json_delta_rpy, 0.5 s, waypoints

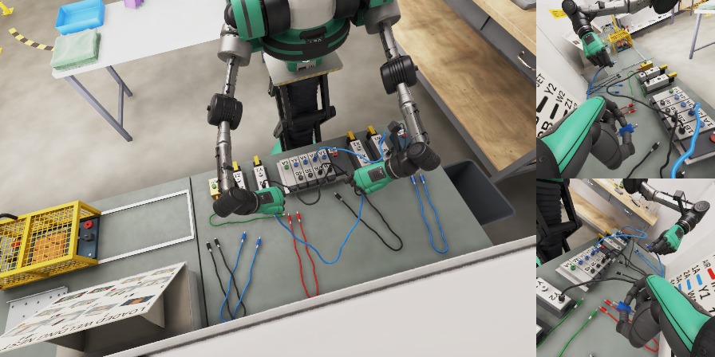R 529 -279 238, -11 -2 -99, -9 100 -1, 3, tips 18 34 107, 19 57 108, 6 45 63, -10 43 56, -22 42 51. L 527 2 237, -29 -2 -96, -8 100 0, 3, tips 18 -33 107, 19 -57 108, 7 -45 63, -10 -43 56, -22 -41 51. Base. Camera 832 -292 992, -46 3 -89, 25 97 -9

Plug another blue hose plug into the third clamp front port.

{"right": {"position": {"x": -0.2, "y": -0.6, "z": 8.9}, "rotation": {"roll": -0.2, "pitch": 0.3, "yaw": -0.5}, "grip": 0.00, "thumb": {"thumb_x": 1.0, "thumb_y": 8.3, "thumb_z": -3.5}, "index": {"index_x": 1.6, "index_y": -8.8, "index_z": -5.6}, "middle": {"middle_x": 0.0, "middle_y": 0.0, "middle_z": -0.1}, "ring": {"ring_x": -1.0, "ring_y": 0.0, "ring_z": 0.7}, "little": {"little_x": 0.5, "little_y": -0.2, "little_z": 0.7}}, "left": {"position": {"x": 0.3, "y": -0.1, "z": 9.6}, "rotation": {"roll": 0.0, "pitch": -0.1, "yaw": 0.0}, "grip": 0.00, "thumb": {"thumb_x": 1.3, "thumb_y": -8.1, "thumb_z": -3.1}, "index": {"index_x": 1.7, "index_y": 9.3, "index_z": -5.8}, "middle": {"middle_x": 0.0, "middle_y": 0.0, "middle_z": -0.1}, "ring": {"ring_x": -0.4, "ring_y": 0.5, "ring_z": -0.3}, "little": {"little_x": 0.4, "little_y": 0.0, "little_z": -0.1}}, "base": {"forward": 0.2, "left": 0.0, "turn_left": 0.0}}
